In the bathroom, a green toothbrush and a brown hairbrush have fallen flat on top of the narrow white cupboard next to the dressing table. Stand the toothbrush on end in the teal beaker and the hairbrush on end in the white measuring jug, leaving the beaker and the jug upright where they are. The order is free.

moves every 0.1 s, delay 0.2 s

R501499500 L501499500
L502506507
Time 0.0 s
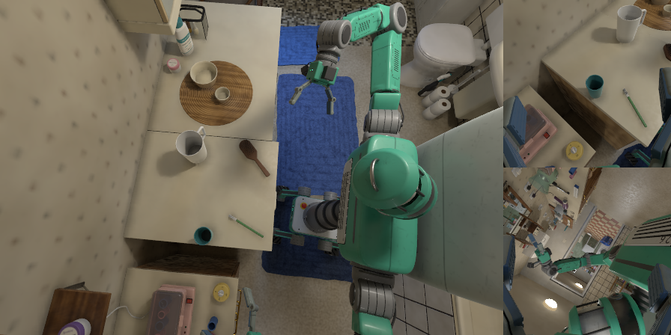C575 R548666341476550417594535494116e625672432 L486659205444551565572491569116e567674117

L504517518499500499500e493501502
L505529529497499497500e486499505
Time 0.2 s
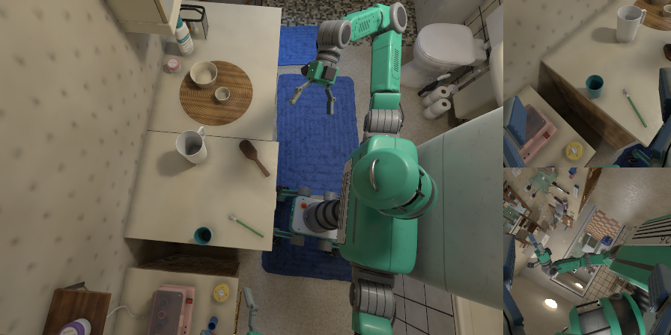C575 R548666341476550417594535494116e625672432 L486660205444552565572491569116e566674117

L505540535494498494500e480495508
L506547537492497492500e478488511
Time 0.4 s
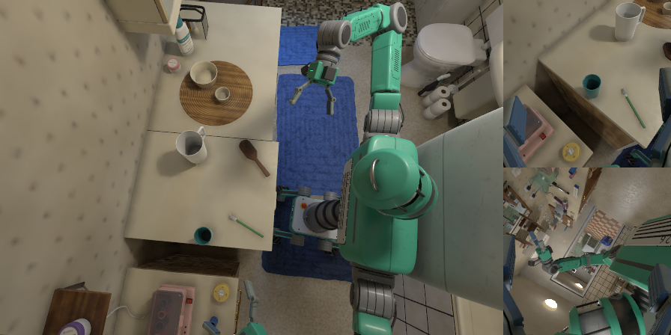C575 R548666341476550417594535494116e625672432 L487666211445554563571491570116e564674117

L507551536491497491482
L507552534491497490500
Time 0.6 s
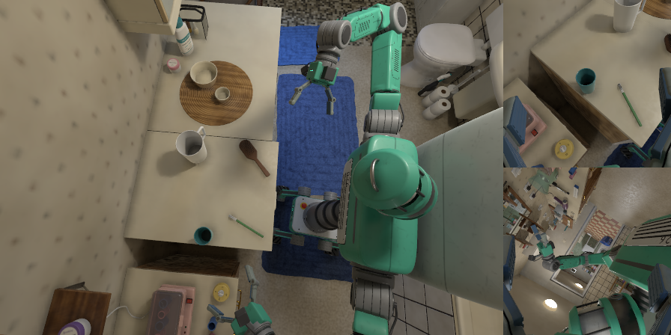C575 R548666341476550417594535494116e625672432 L488676219447561559569491572116e559671120

L507553533491496490460
L507553531490496490460
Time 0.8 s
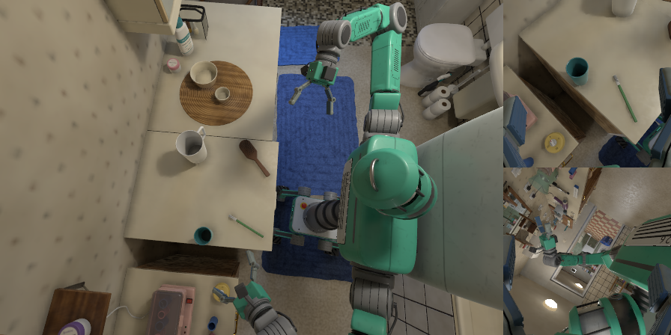C575 R548666341476550417594535494116e625672432 L489688226450568553566491574116e554666124

L506554530490496490460
L505555528490496491460
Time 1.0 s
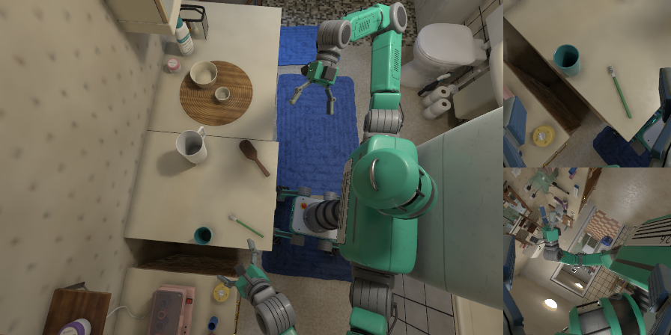C575 R548666341476550417594535494116e625672432 L490699233454576546563492577108e548660130

L505556527490496491460e459484545
L505556526490496491460
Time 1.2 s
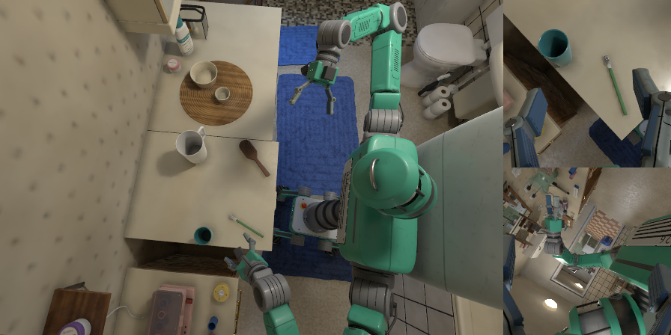C575 R548666342476550417594535494116e625672432 L491711239458582539560493579076e540654139

L505556525490496491500
L504556523491496491500
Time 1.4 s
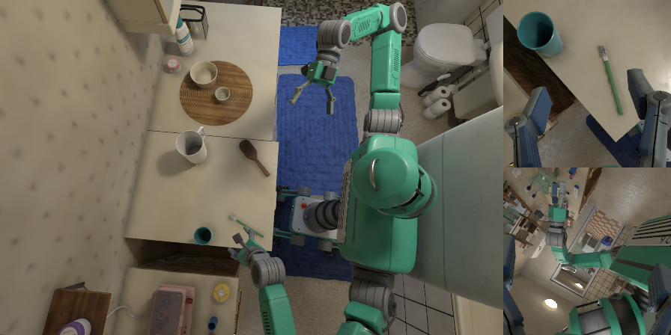C575 R548667342476550417594535494116e625672432 L492724245463587532558495582072e531652149

L503557521491496492500
L502553517493497494500
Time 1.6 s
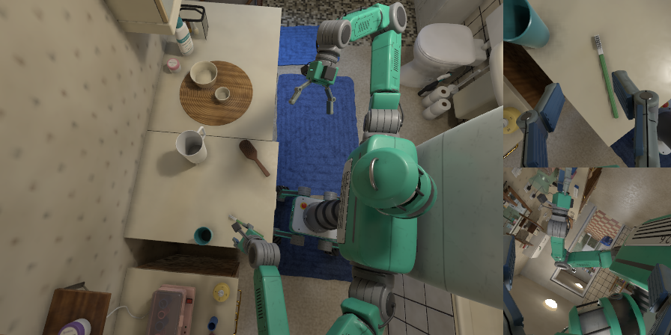C575 R548667342476550417594535494116e625672432 L492736251468592524555497584036e523651161

L500546513496498496500
L499538508
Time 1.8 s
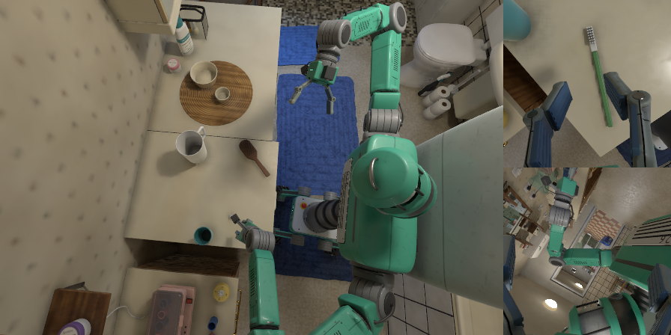C575 R548667342476550417594535494116e625672432 L493748255472594518553500585036e516654172

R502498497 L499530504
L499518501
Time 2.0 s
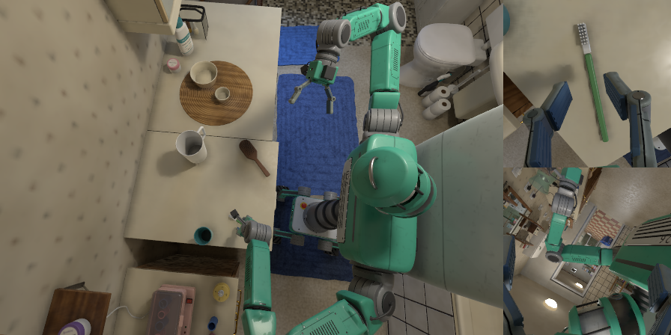C575 R548667342476550417594535494116e625672432 L492757257474595516552500585036e512659177

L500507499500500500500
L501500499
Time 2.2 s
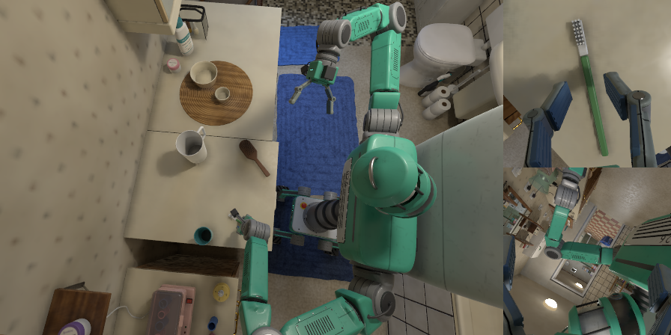C575 R548666342476550417594535494116e625672432 L492762258474595516552500585036e510662179

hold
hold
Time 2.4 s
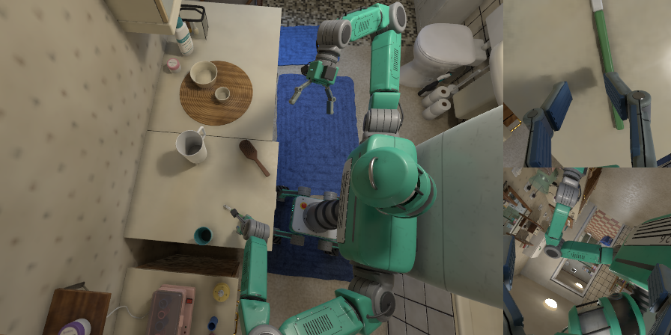C575 R548666342476550417594535494116e625672432 L492762258474595516552500585036e510662179

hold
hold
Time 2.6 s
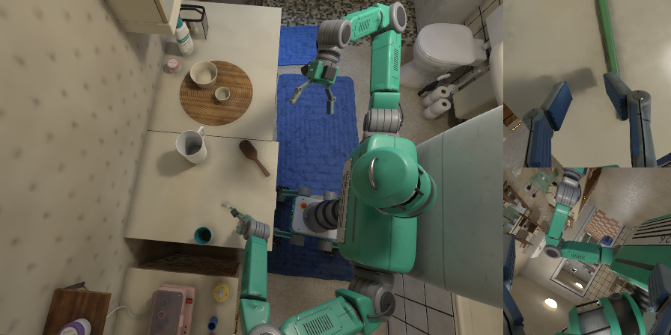C575 R548666342476550417594535494116e625672432 L492762258474595516552500585036e510662179

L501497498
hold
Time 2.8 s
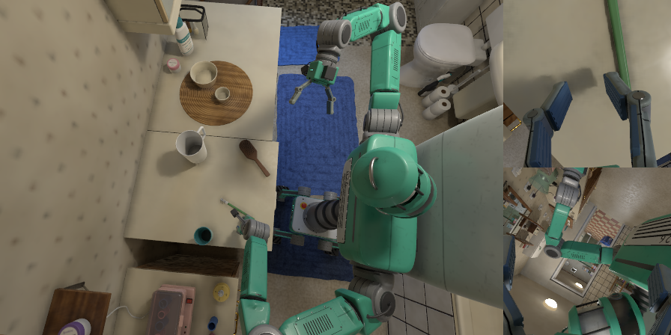C575 R548666342476550417594535494116e625672432 L492762258474595516552500585036e510662179

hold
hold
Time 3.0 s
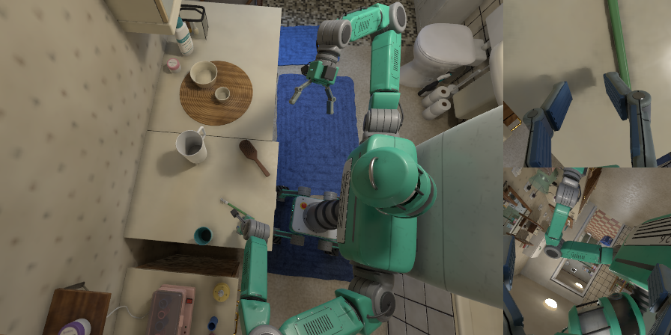C575 R548666342476550417594535494116e625672432 L492761258474595516552500585036e510662179

L495497509
L489495521
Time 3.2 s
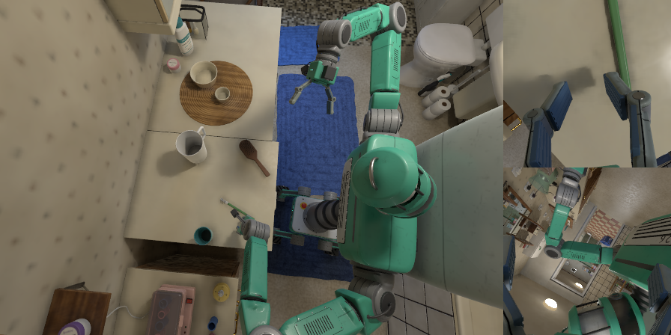C575 R548666342476550417594535494116e625672432 L492761258474595516552500585036e510662179

L484496531500499501500
L482499535
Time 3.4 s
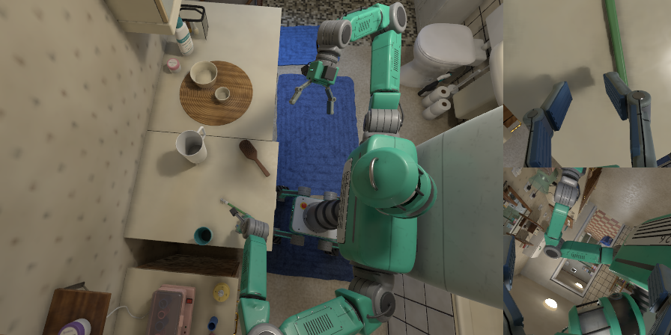C575 R548666341476550417594535494116e625672432 L490761262474595516552500585036e509662183

L484502531
L488503523
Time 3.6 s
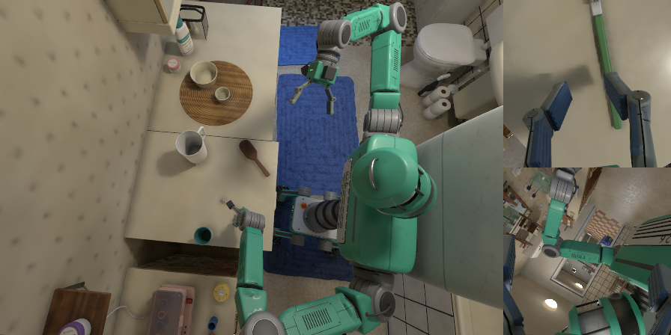C575 R548667342476550417594535494116e625672432 L486761270473595515551500586036e507662190

L493501512
hold
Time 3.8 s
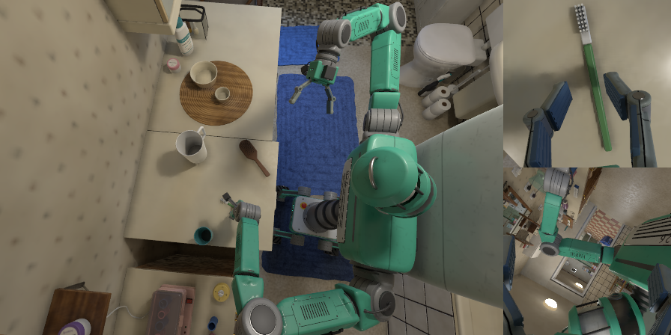C575 R548667342476550416594535494116e625672432 L483762275473595515551501586036e506664195

hold
hold
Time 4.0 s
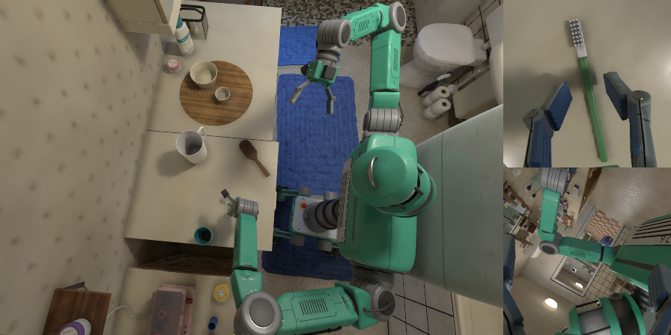C575 R548667342476550416594535494116e625672432 L482762277473595515551500586036e506665197

L499505499
L497510500
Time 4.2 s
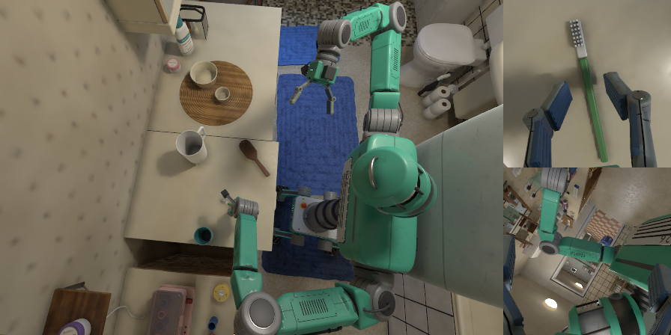C575 R548666342476550417594535494116e625672432 L482762276473595516551500586036e506665196

L497513501
L497511501
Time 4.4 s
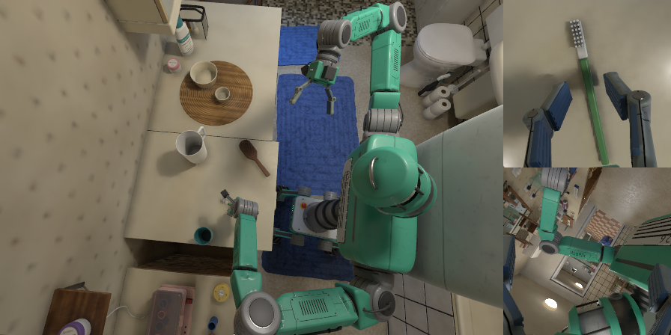C575 R548666342476550417594535494116e625672432 L482764276473595516551500586036e505666197

L498509500
L499505500
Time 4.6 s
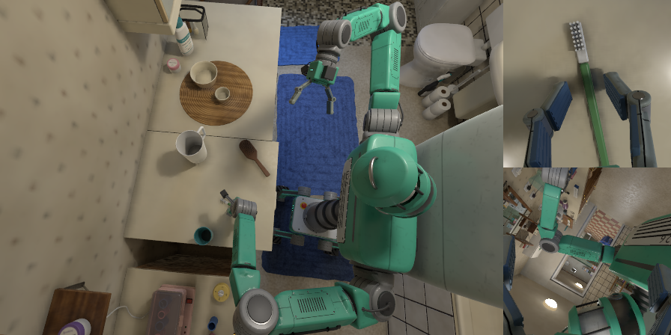C575 R548667342476550417594535494116e625672432 L481767277473595516551500586036e505668198

L500502500
L500502499501500500490
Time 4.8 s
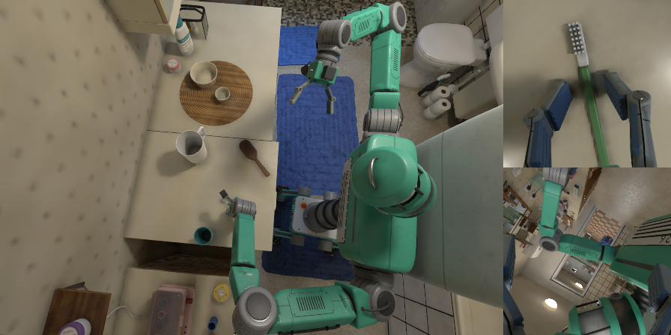C575 R548666342476550417594535494116e625672432 L480768277473595516551500586036e505669198

L500502499501500500490
L500502499500500500490
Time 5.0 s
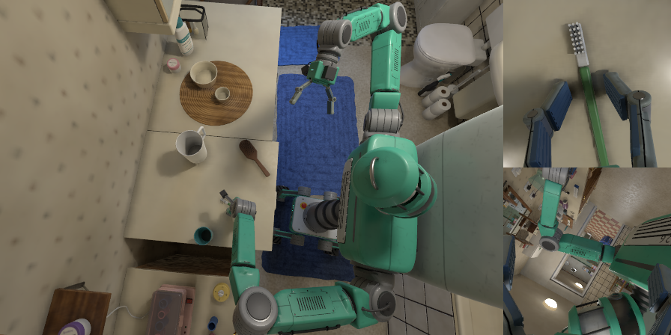C575 R548666342476550417594535494116e625672432 L480768277473595516551500586036e505669198

hold
L501502500500500500473
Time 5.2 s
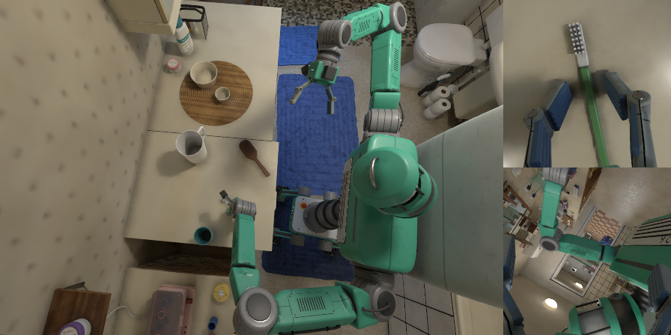C575 R548666342476550417594535494116e625672432 L480768277473595516551500586027e505669198

hold
hold
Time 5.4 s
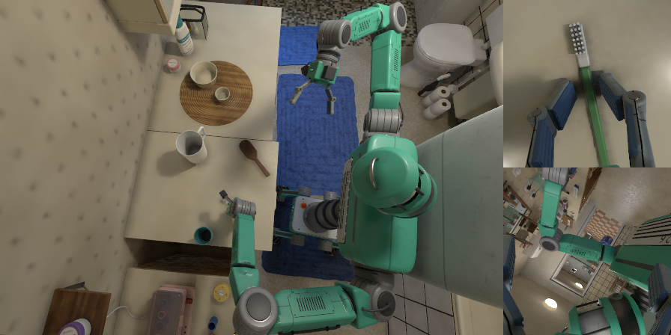C575 R548666342476550417594535494116e625672432 L480768277473595516551500586027e505669198

hold
hold
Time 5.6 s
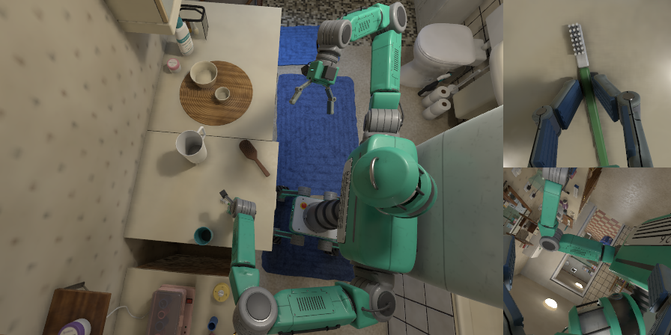C575 R548666342476550417594535494116e625672432 L480768277473595516551500586010e505669199

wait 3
L501491499
L500479499501500500500e502494493
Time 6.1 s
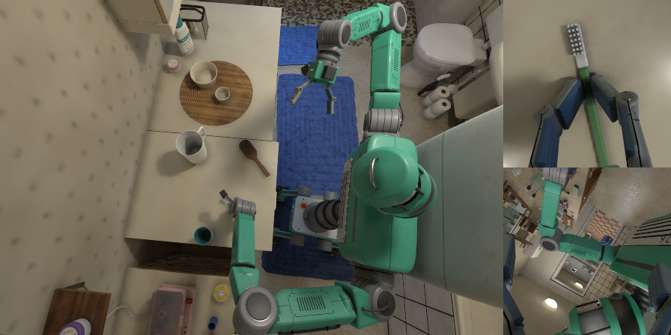C575 R548666342476550417594535494116e625672432 L480768277473595516551500586010e505669199

L499463498504503502500
L497454495508506504500
